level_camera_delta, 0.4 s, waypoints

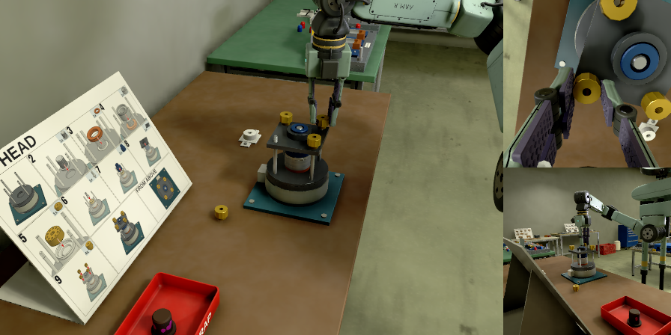R 147 458 902, 0 100 1, -100 0 2, 26. Base. Camera 643, 0 55 84, 100 1 0

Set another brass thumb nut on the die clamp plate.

R500502498499600500492 B500500500
